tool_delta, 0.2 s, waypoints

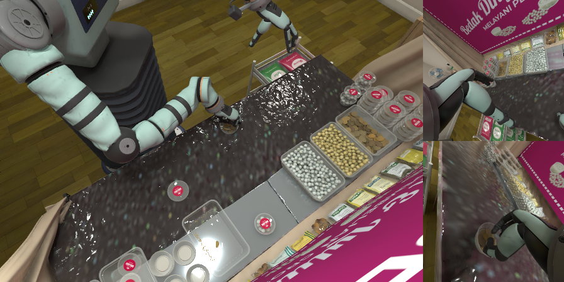R 61 771 486, 0 100 0, 97 0 -26, 5, tips 14 26 90, 15 50 92, 6 37 56. L 153 458 529, 0 100 0, -98 0 19, 81, tips 13 10 103, 18 -89 104, 3 -89 105. Camera 775, 0 88 48, 100 0 0

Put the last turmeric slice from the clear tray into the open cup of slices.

R491502474500500499504t500498500i499504500m500500504 L500500500500500500500
